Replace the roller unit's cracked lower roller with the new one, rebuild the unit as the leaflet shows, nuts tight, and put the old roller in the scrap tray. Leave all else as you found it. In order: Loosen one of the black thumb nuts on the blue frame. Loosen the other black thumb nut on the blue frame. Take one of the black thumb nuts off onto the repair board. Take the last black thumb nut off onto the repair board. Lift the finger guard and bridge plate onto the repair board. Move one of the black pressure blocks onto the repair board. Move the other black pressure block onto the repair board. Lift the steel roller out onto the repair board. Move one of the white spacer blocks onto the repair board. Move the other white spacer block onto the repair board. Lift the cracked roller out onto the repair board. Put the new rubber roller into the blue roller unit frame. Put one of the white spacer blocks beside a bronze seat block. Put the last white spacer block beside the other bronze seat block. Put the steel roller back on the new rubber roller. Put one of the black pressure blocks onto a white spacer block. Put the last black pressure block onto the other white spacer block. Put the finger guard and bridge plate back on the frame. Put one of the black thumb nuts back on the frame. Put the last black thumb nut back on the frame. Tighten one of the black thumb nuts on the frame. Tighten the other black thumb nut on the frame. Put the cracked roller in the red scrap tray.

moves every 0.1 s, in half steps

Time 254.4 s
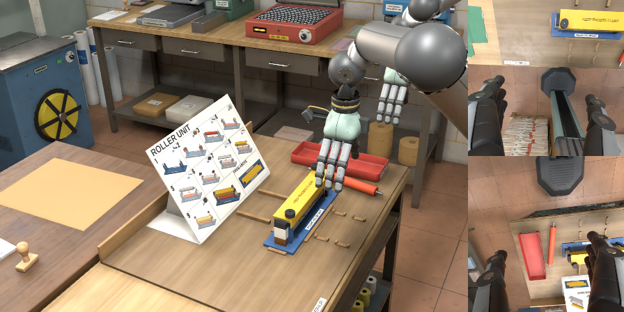C529 R605669605500600500445500416126t500425645i523574647m500574647r477574647e676572623 L550661515500600500554500584126t500576645i523426647m500426647r477426647e567572442

R502498499 L502498499
hold
R503496503499502502500
R504494507499504502500
R507492512499506502500
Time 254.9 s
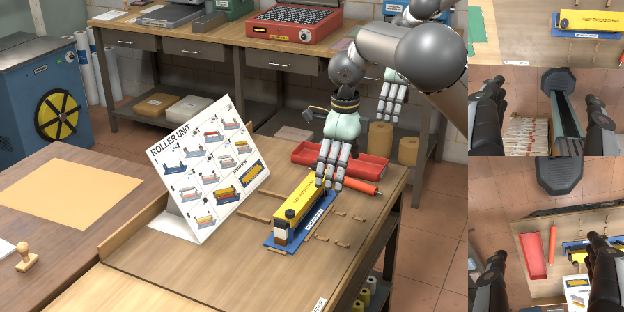C529 R605668607500600500444499417126t500425645i523574647m500574647r477574647e677572623 L550661515500600500554500584126t500576645i523426647m500426647r477426647e567572442

R510490517499510504500
R513486522498512506500e529500506
R513484527496514507500e536500504
R516482531495518509500e542504507
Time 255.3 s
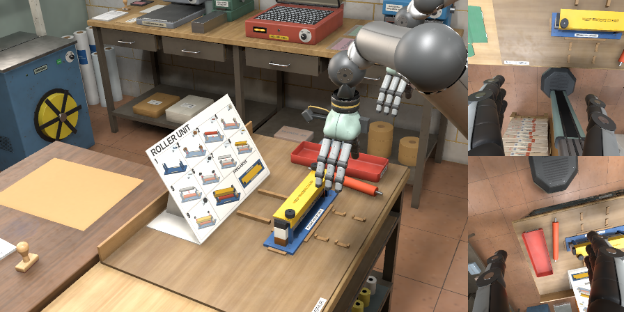C529 R607666612495600498436495423126t500425645i523574647m500574647r477574647e683572625 L550661515500600500554500584126t500576645i523426647m500426647r477426647e567572442

R519480534493520509500e547508509
R521480535493522509500e551510510
R523480536491522510500e555514511
R525480536490524512500e561518511
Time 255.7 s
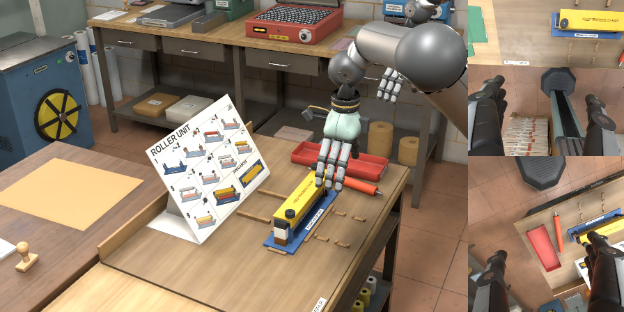C529 R611662619488599494427487433126t500425645i523574647m500574647r477574647e695575627 L550661515500600500554500584126t500576645i523426647m500426647r477426647e567572442

R528482535488526513500e567526512
R528484533486526515500e567532512
R527486530483526516500e567538512
R526490526479526515500e567546514
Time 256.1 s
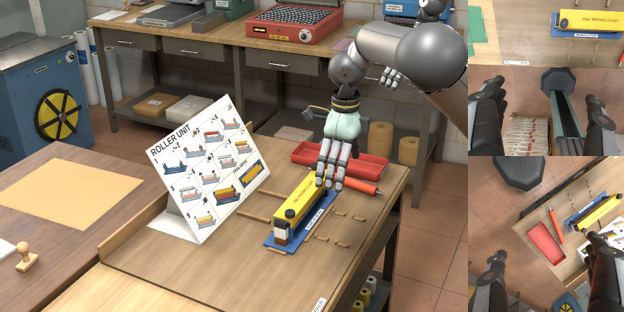C529 R617658627473595485417469454126t500425645i523574647m500574647r477574647e711582629 L550661515500600500554500584126t500576645i523426647m500426647r477426647e567572442

R526494520477524514500e564556516
R521498514475522516500e562564515
R515500506472522517500e556570516
R509502498470520519500e550578516
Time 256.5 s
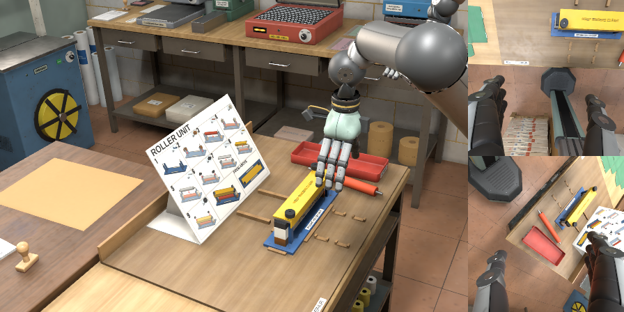C529 R620658629458587473416452476126t500425645i523574647m500574647r477574647e725596633 L550661515500600500554500584126t500576645i523426647m500426647r477426647e567572442

R501506490468516518500e541586518
R493508481466512518500e528590518
R485508473464510517500e518592517
R480506467465506513500e505590520
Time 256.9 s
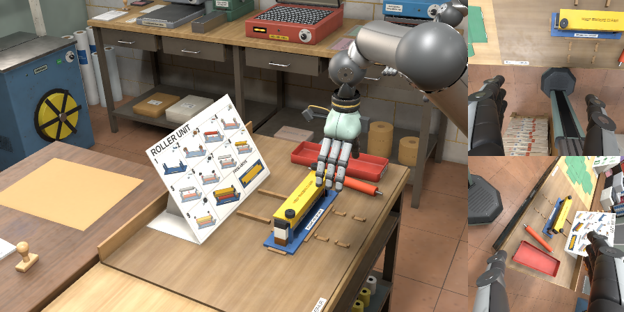C529 R617660625444571456422437498126t500425645i523574647m500574647r477574647e732616636 L550661516500600500554500584126t500576645i523426647m500426647r477426647e567572442

R475506462466504511500
R469508460467502507500
R468508460470500504500e469576521
R469510460471500498500e462568518
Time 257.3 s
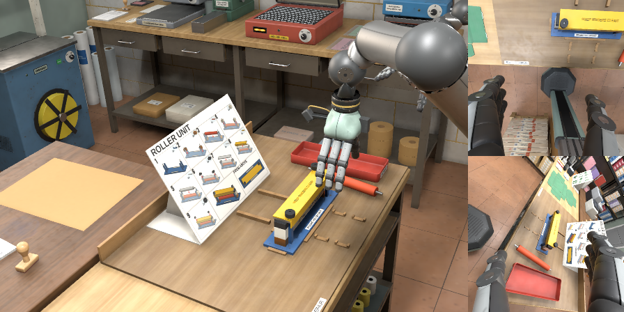C529 R610661617441556442425436514126t500425645i523574647m500574647r477574647e728634641 L550661516500600500554500584126t500576645i523426647m500426647r477426647e567572442

R468508460477500494500e453554518
R468512460478500490500e449544521
R466512459481498486500e444536516
R466514457485498486500e438526520
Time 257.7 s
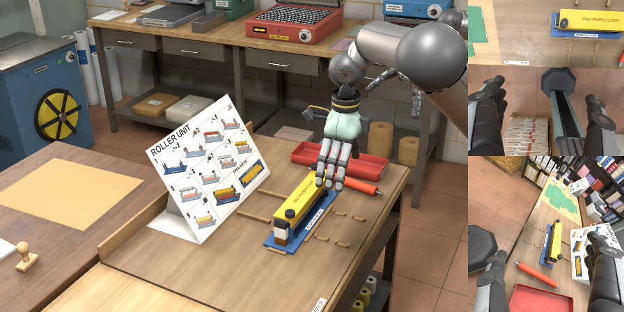C529 R603664609446551433420445523126t500425645i523574647m500574647r477574647e718643644 L550661515500600500554500584126t500576645i523426647m500426647r477426647e567572442

R467512455488496482500e433516519
R467510454491494481500e429510516
R470510452495494480500e430500514
R472512453500494479500e430488512
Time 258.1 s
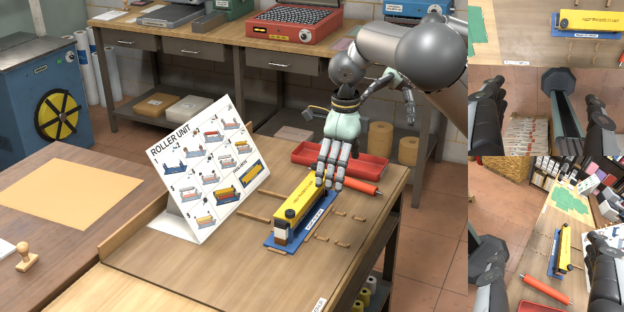C529 R596667599457554428412459523126t500425645i523574647m500574647r477574647e704645648 L550661516500600500554500584126t500576645i523426647m500426647r477426647e567572442

R474512453501494480500e431482510
R477512456504496478500e431474510
R482512460508496477500e432468506
R485512465513496477500e431460502
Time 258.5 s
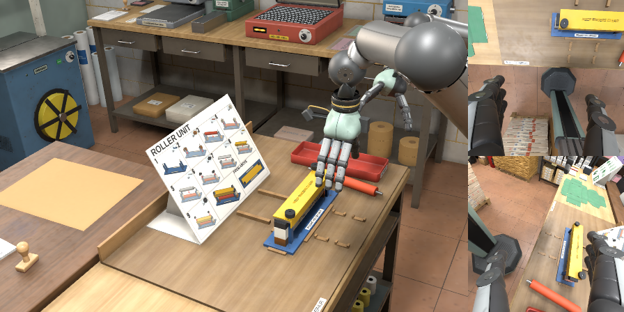C529 R591670591468561428406472518126t500425645i523574647m500574647r477574647e690640650 L550661515500600500554500584126t500576645i523426647m500426647r477426647e567572442

R487512473515498477500e436454499
R489512480517500478500e441448496
R493512488520502479500e446442491
R495512495522504479500e449442488
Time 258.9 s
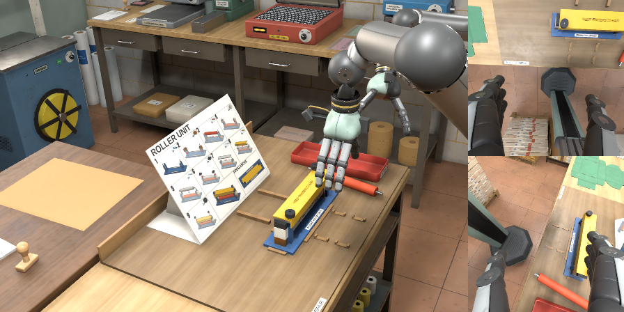C529 R589674588481576438402488516126t500425645i523574647m500574647r477574647e677629649 L550661515500600500554500584126t500576645i523426647m500426647r477426647e567572442

R498510501522504481500e454442485
R498508508524506482500e461438485
R500506516526508482500e464438482
R502504521527510485500e469440479
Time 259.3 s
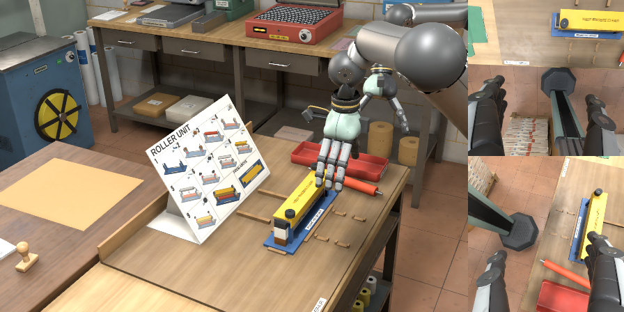C529 R588676591490588453402499520126t500425645i523574647m500574647r477574647e669616646 L550661515500600500554500584126t500576645i523426647m500426647r477426647e567572442

R503500526527510487500e473438476
R504496530526510489500e476442475
R505494535524512488500e480448476
R504490537524514490500e484448475
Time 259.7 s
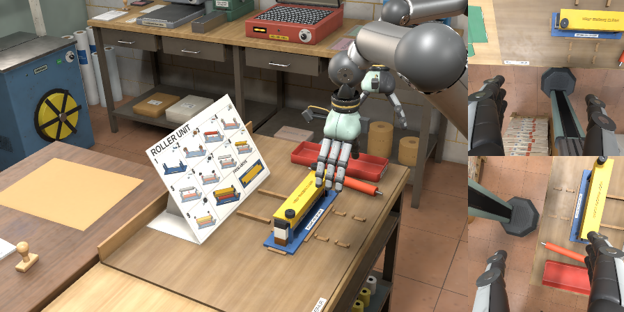C529 R589676597494595468404503527126t500425645i523574647m500574647r477574647e665604641 L550661515500600500554500584126t500576645i523426647m500426647r477426647e567572442

R504488537523514492500e487448473
R507488535522512494500e489454474
R507486535521512493500e492460477
R507484533518512495500e492464477
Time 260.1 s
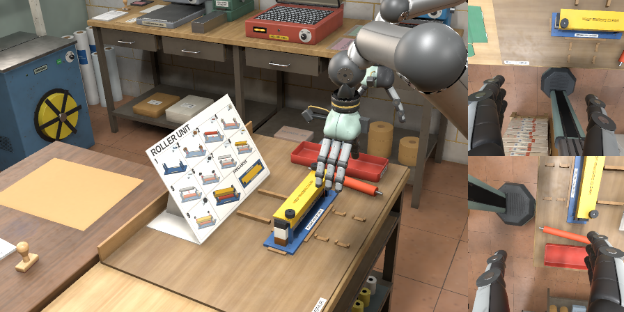C529 R590673607498599486408504538126t500425645i523574647m500574647r477574647e664594636 L550661515500600500554500584126t500576645i523426647m500426647r477426647e567572442

R508484531518510497500e496466478
R507486527515508498500e495472480
R506486522513508497500e496476484
R507488519511508499500e496482486
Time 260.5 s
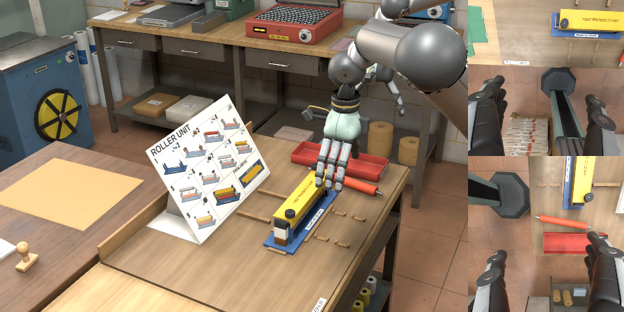C529 R591671612499600495410501544126t500425645i523574647m500574647r477574647e664587632 L550661515500600500554500584126t500576645i523426647m500426647r477426647e567572442

R506490514509506498500e497486489
R506494510e494490490
R503494505502502499500
hold
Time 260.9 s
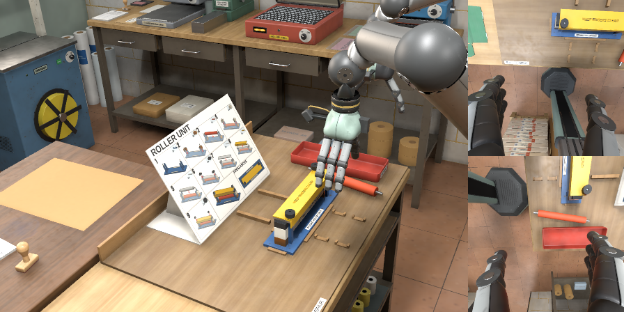C529 R592669615501600500412501547126t500425645i523574647m500574647r477574647e664585631 L550661515500600500554500584126t500576645i523426647m500426647r477426647e567572442

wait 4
R504498499
hold
hold
hold
B502501500
B511502502
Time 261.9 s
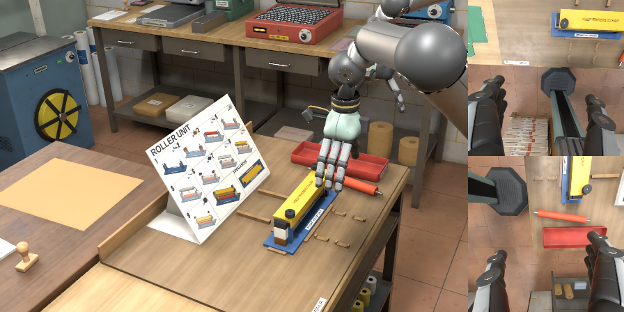C529 R592669615500600500412501547126t500425645i523574647m500574647r477574647e663585631 L550661515500600500554500584126t500576645i523426647m500426647r477426647e567572442

B523505504
R494502500 B534508506
B542510506
B546511507
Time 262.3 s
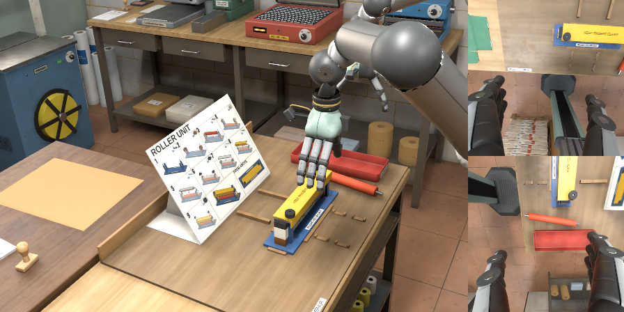C529 R578669618500600500411500545126t500425645i523574647m500574647r477574647e648585635 L538661518500600500553500585126t500576645i523426647m500426647r477426647e555572446

B545511507
B538509506
B529506505
B518504503
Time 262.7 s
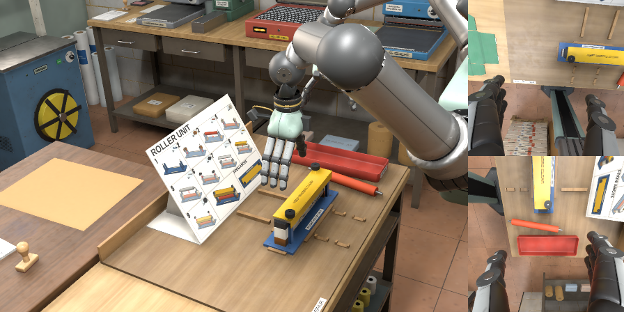C529 R558669622501600500410501544126t500425645i523574647m500574647r477574647e630585641 L520662521501600500551500586126t500576645i523426647m500426647r477426647e540572449

hold
hold
hold
R502500501
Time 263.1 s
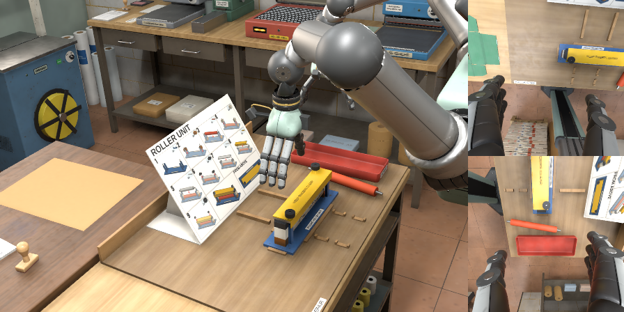C529 R558669622500600500410500544126t500425645i523574647m500574647r477574647e629585641 L520661521500600500551500586126t500576645i523426647m500426647r477426647e539572449

hold
hold
hold
hold
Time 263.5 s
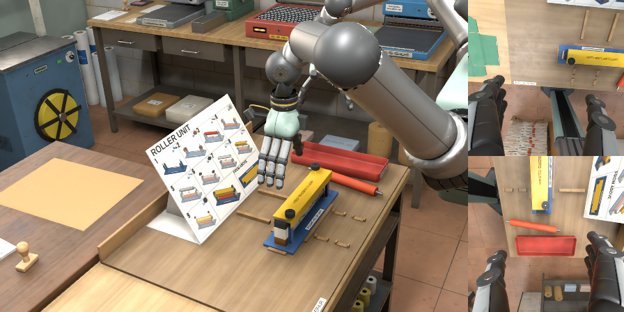C529 R557669623501600500410501544126t500425645i523574647m500574647r477574647e628585641 L519661522500600500551500586126t500576645i523426647m500426647r477426647e538572449

hold
hold
R502502501 L502502501
R500514500e494514498 L500514500e496514505
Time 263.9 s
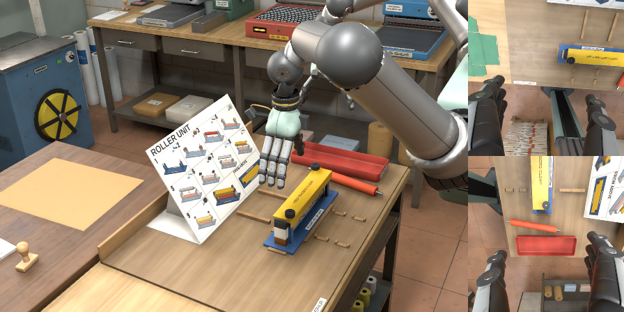C529 R558669623500600500410500544126t500425645i523574647m500574647r477574647e628585641 L519661522500600500551500586126t500576645i523426647m500426647r477426647e538572449

R501530498e496532499 L500528500e499530504
R502542499e496544499 L502542499e497542503
R502550499e495548503 L502550499e495546505
R502546499e496546501 L502546499e495544505
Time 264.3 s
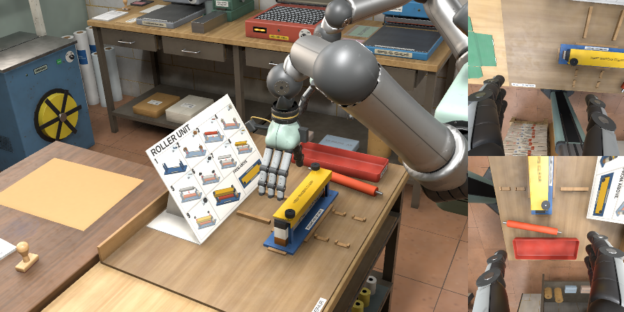C529 R557678623501600500410501544126t500425645i523574647m500574647r477574647e628593641 L519670522500600500551500586126t500576645i523426647m500426647r477426647e538580450

R502542499e496544499 L502544499e497544503
R502540499e496544499 L502542499e497544503
R502536499e496540499 L502536499e499540504
R502526499e499534496 L502524499e503534503
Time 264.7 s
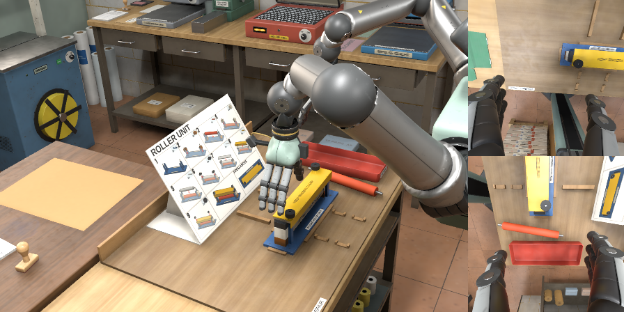C529 R557687623501600500410501544126t500425645i523574647m500574647r477574647e628602641 L519680522500600500551500586126t500576645i523426647m500426647r477426647e537589450

Re499520496 L502510499e505520504
hold
R502498499
hold
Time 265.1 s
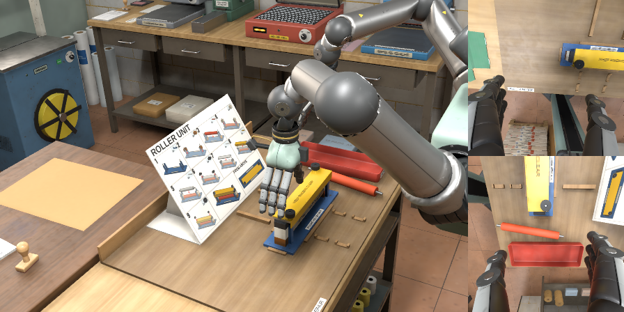C529 R557688623500600500410500544126t500425645i523574647m500574647r477574647e628605641 L519681522500600500551500586126t500576645i523426647m500426647r477426647e538592449

hold
R502500501
Li500495498r500495498
Li500485492r500485492
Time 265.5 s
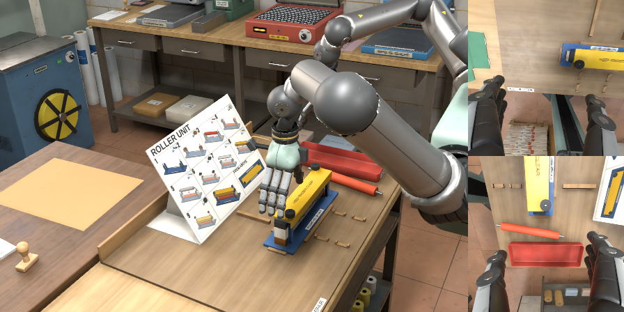C529 R557689623501600500410501544126t500425645i523574647m500574647r477574647e628605641 L519681522500600500551500586126t500576645i523425646m500426647r477425646e538592449

Li500481490r500481490
Li500478486r500478486
Li500484489r500484489
Li500490492r500490492
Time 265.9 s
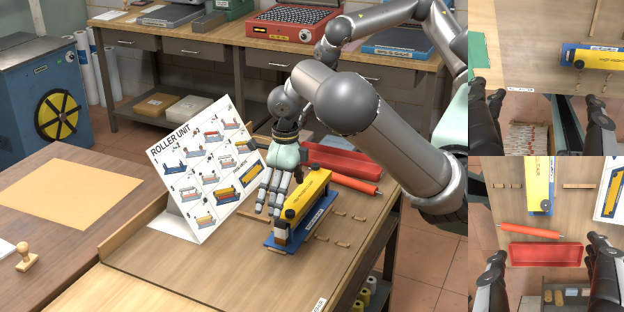C529 R557689623501600500410501544126t500425645i523574647m500574647r477574647e628605641 L519681522500600500551500586126t500576645i523402633m500426647r477402633e538592449

Li500495496r500495496
hold
hold
Ri500506498r500506498
Ri500516492r500516492
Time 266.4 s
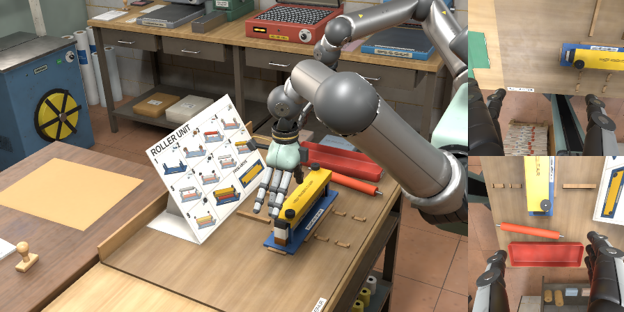C529 R557689623501600500410501544126t500425645i523575646m500574647r477575646e628605641 L519681522500600500551500586126t500576645i523397629m500426647r477397629e538592449

Ri500516491r500516491
Ri500523485r500523485
Ri500516489r500516489
Ri500512491r500512491
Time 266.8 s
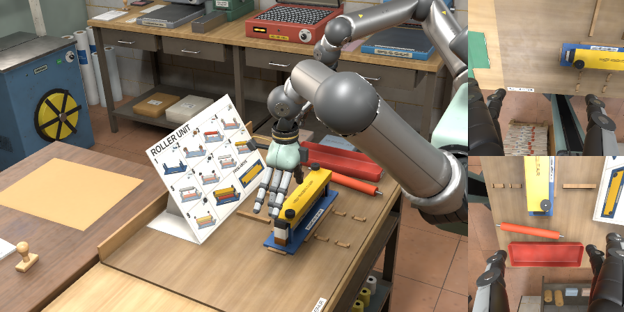C529 R557689623501600500410501544126t500424645i523598633m500574647r477598633e628605641 L519681522500600500551500586126t500576645i523397629m500426647r477397629e538592449

hold
hold
R497504489500498500500t500502500m500498500e491492489 L504504507500508500500t500498500m500502500e487508511
R489512478500496500500t500506500m500495500e483484481 L504508516500518500500t500495500m500506500e477516516
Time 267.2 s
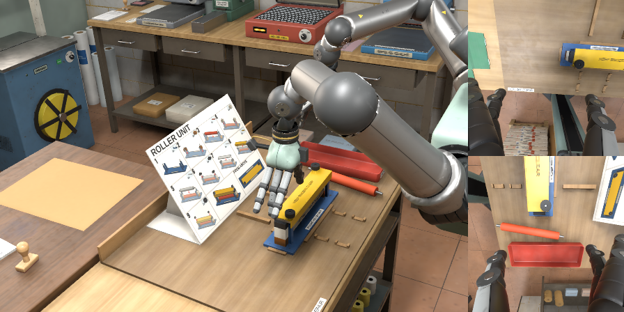C529 R557689622500600499410501543126t500425645i523603629m500573647r477603629e628604640 L519681522500600500553500585126t500575645i523397629m500426647r477397629e537593450

R482520466500496500500t500509500m500492500e472492482 L504514522500528500500t500491500m500509500e477512525
R479524457500494500500t500510500m500490500e463504485 L505518528500534500500t500490500m500510500e485504531
R478528452500492500500t500510500m500489500e458510486 L508520531500536500500t500490500m500510500e488502534
R478528452499492502500t500509500m500489500e459512484 L510520532502536501500t500491500m500511500e481510532
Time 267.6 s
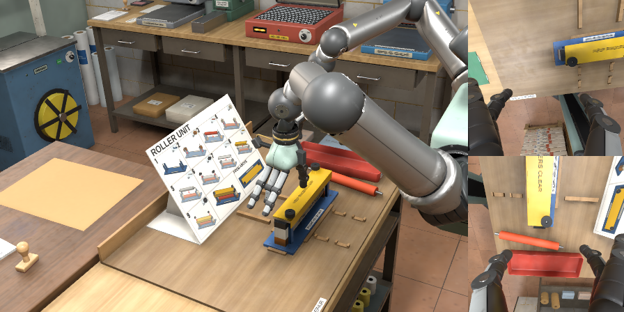C529 R552695614501600500408501539109t500435645i523603629m500562647r477603629e621604636 L520685528500600500572500570109t500565645i523397629m500438647r477397629e534594456

R485526463499494502500t500507499m500489499 L508520529502536501500t500493500m500511500e475518530
R490526475t500506499m500489499 L507518529500536500500t500494500m500511500e480514534
R494526484500498500500t500506500m500489500 L508518531500534500500t500494499m500511500
R496524491t500507500m500489500e482524505 L507518533502534501500t500493499m500511500
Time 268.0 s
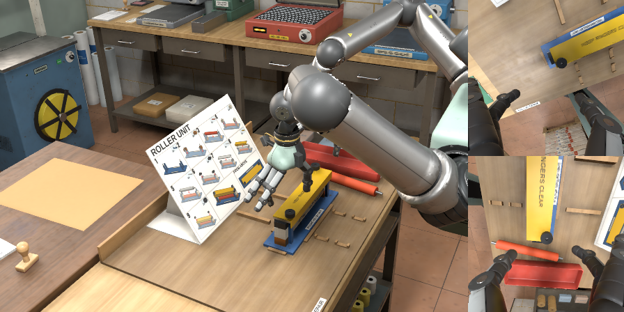C529 R549701607501600500407501536088t500443645i523603629m500549646r477603629e615606635 L521690535500600500587500549088t500557646i523397629m500451647r477397629e530596463

R499524496t500508500m500489500 L507520533502536501500t500492499m500511500
R502522499t500509500m500488500 L508520531500536500500t500492500m500512500
R502512499t500509500m500488500 L508520529500536500500t500491500m500512500
Rt500509500m500488500 L507518527502536501500t500491500m500512500
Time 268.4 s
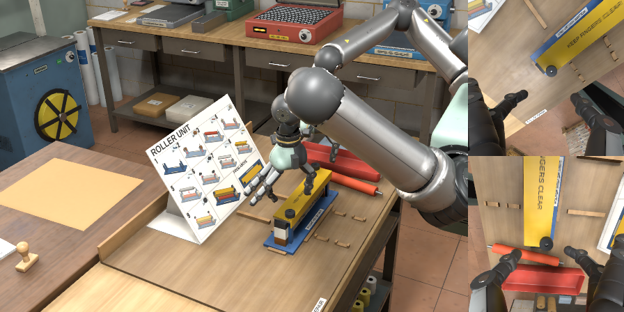C529 R549705607501600500407501536067t500451645i523603629m500536646r477603629e613610636 L523694542500600500597500523067t500549645i523397629m500464647r477397629e529597470

Rt500509500m500495500 L507516521502534501500t500491500m500505500
Rt500509500m500495500 L506514516500532500500t500491500m500505500
Rt500509500 L504518514500522500500t500491500
Rt500510500 L504526514500512500500t500489500
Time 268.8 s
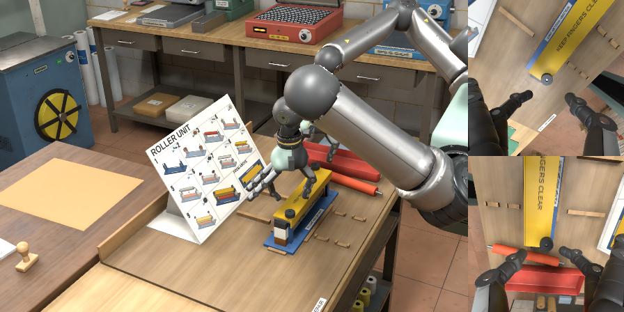C529 R549705607501600500407501536050t500461645i523603629m500528647r477603629e613610636 L523698546500600500600500501050t500539645i523397629m500471647r477397629e528598475

Rm500499500 L504532509t500496500
Rt500510498i500498502m500483496r500498502 L503530505t500490498i500501501m500517495r500501501
Rt500501499i500499500m500499500r500499500 L502520501t500499500i500500499m500501500r500500499
Rt500503500 Lt500496500
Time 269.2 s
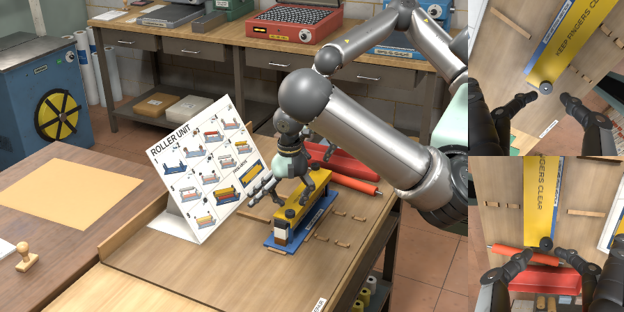C529 R548705607501600500407501536032t500470644i523602630m500519645r477602630e613610636 L524704548500600500600500499033t500531644i523398630m500481645r477398630e526601479

Rt500502501i500500499m500508502r500500499 Lt500498501
Ri500504496r500504496 Lt500497500i500496497r500496497
Ri500504496r500504496 Li500496496r500496496
Rt500501500
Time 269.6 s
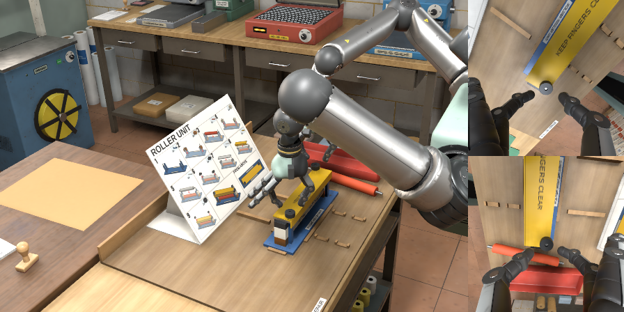C529 R549705607501600500407501536038t500471645i523599633m500527647r477599633e613610636 L524704548500600500600500499038t500530645i523399631m500474647r477399631e526601478

L502498499i500499499r500499499
hold
hold
Ri500504496r500504496
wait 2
L502498499
Ri500504496r500504496
R502502501500502500500 L502500499500504500500e503496505
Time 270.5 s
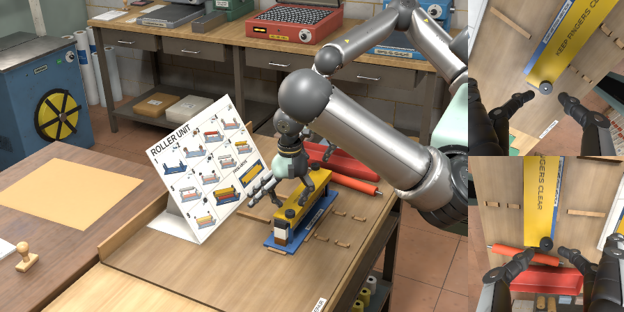C529 R549705607501600500407501536038t500472645i523598633m500527647r477598633e613610636 L524704548500600500600500499038t500529645i523397629m500474647r477397629e526601478

R502506501500508500500 L502506501500510500500
R502512499499514502500i500506494r500506494 L502512501502518501500
R501518498499518502500 L500516500502526501500
R498518499500518500500 L501518498500528500500
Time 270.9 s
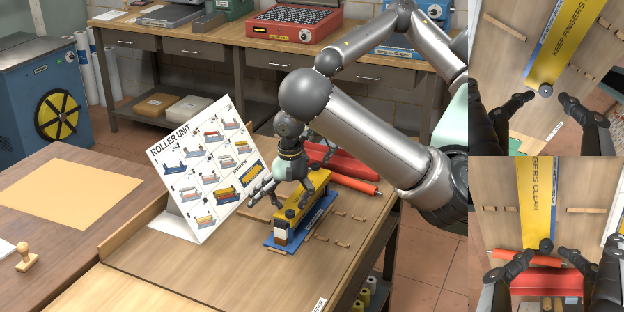C529 R549707607500600499410500543038t500472645i523598633m500527647r477598633e613612637 L524706548500600500599500489038t500529645i523397629m500474647r477397629e526601479

R500514500500514500500i500504496r500504496 L501516498500524500500
R502510499502508501500 L502512499500516500500
R502510499 L502510499500508500500
R501508498 L502508499499504502500
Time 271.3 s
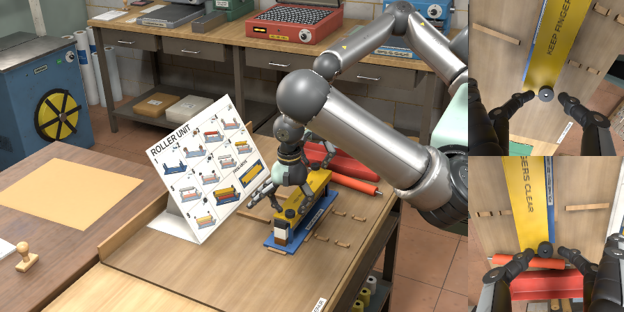C529 R548711607500600500414500550038t500472645i523598633m500527647r477598633e611614638 L524710548501600500596499474038t500529645i523397629m500474647r477397629e525602481

R501508498 L502510499
R502506499i500504496r500504496 L502508499
hold
hold
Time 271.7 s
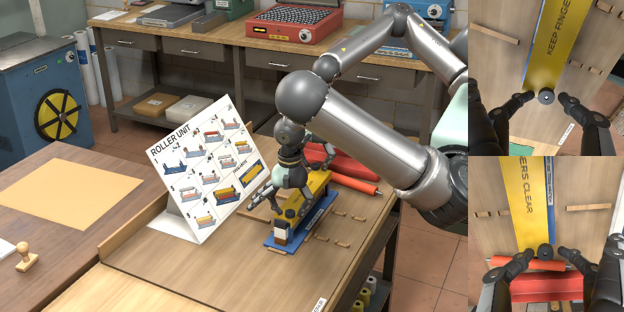C529 R548712607500600500414500550038t500472645i523598633m500527647r477598633e611614638 L524712548500600500596500473038t500529645i523397629m500474647r477397629e525602481

hold
Rt500504500m500496500 Lt500497500m500504500
Rt500506500m500495500 Lt500495500m500506500
Rm500495500
Rt500506500m500494500 Lt500495500m500506500
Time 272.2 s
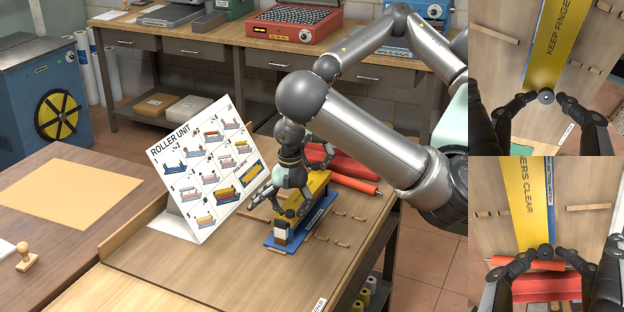C529 R548712607500600500414500550029t500476645i523598633m500522647r477598633e611614638 L524712548500600500596500473029t500525645i523397629m500479647r477397629e525602481

Rt500506500m500495500 Lt500495500m500506500
Rt500501500m500495500 Lt500495500m500506500
Rt500506498m500493498 Lt500495500m500501499
Rt500519492i500502498m500473487r500502498 Lt500489496i500502502m500519492r500502502
Rt500531484i500499501m500457473r500499501 Lt500477489i500506505m500537479r500506505
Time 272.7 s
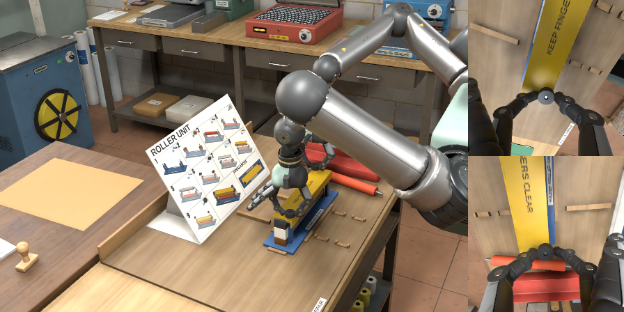C529 R548712607500600500414500550022t500479645i523597634m500518646r477597634e611614638 L524712548500600500596500473022t500521645i523398630m500481647r477398630e525602481

Rt500536480i500496503m500452466r500496503 Lt500466481m500550464
R501498498500498500500i500495504m500453467r500495504 L502498499500498500500t500467482i500506505m500548466r500506505
R501496496500492500500i500495504r500495504 L502498499500492500500t500467482i500506505m500548466r500506505
R501496496499486502500t500534481i500494504r500494504 L502498499502484501500i500506505r500506505
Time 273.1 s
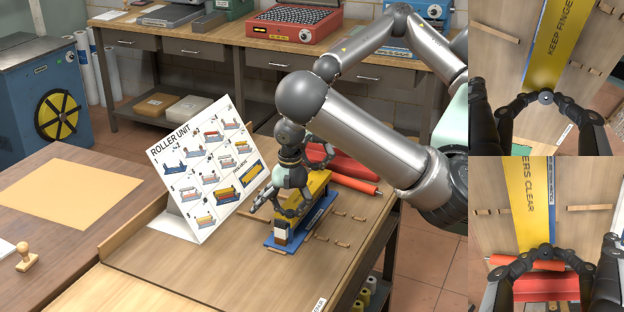C529 R548713607500600500412500547020t500480644i523592638m500518646r477592638e611614638 L524712548500600500597500477020t500520644i523405636m500482646r477405636e525603481

R501496496499478502500i500496502r500496502 L502498499502478499500t500468482i500507505r500507505
R501496496500470500500e496490493 L502498499501470498500
R501496496500460500500i500496502r500496502 L502498499500462500500
R501496496500450500500i500493504r500493504 L502498499500450500500i500503502r500503502
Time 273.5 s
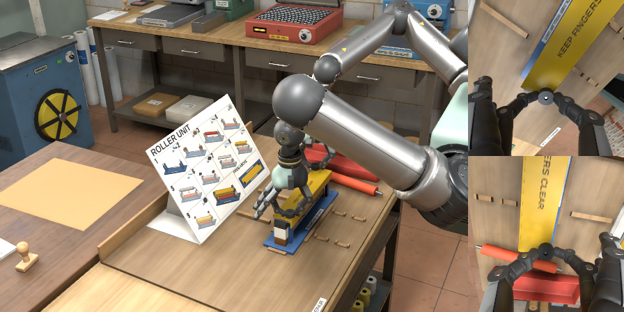C529 R548713607500600500403500524020t500480644i523587640m500518646r477587640e611613637 L524712548500600500600500501020t500520644i523411640m500482646r477411640e524604480

R501496496498436499500 L502498499500438500500
R501496496500422500500i500494503r500494503e496484484 L502498499500424500500i500503502r500503502e493512502
R501496496500408500500 L502498499500408500500
R501496496500398500500 L502498499500400500500
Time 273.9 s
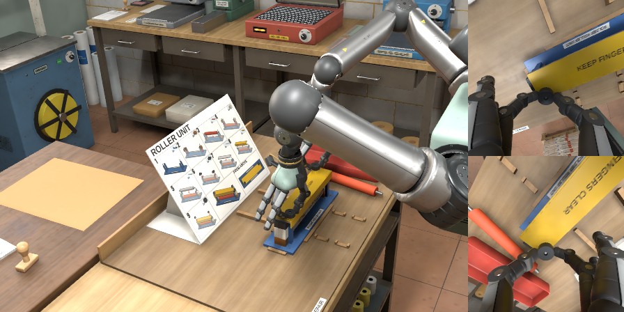C529 R548713607500600500407500464020t500480644i523580644m500518646r477580644e612610635 L524712548500600500581500558020t500520644i523414642m500482646r477414642e522606480

R501496496500396500500i500497501r500497501e495480482 L502498499501396498500
R503496497500396500500e495488488 L502498499501396498500
R503496497501396498500 L502498499500398500500
R503496497500396500500e495502496 L502498501500398500500e494514500
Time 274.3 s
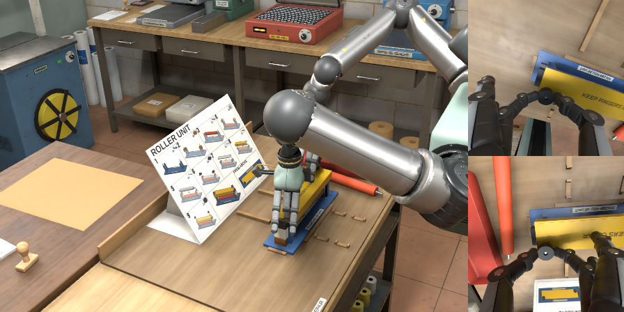C529 R548713607500600500450500414020t500480644i523578645m500518646r477578645e611607633 L524712548500600500527500596019t500520644i523414642m500482646r477414642e519610479

R505496497500396500500e497508503 L502498499500396500500
R505496497500396500500 L502498499500396500500
R504496499500396500500e495502496 L502498499500396500500
R504496499502396501500 L502496499502396501500
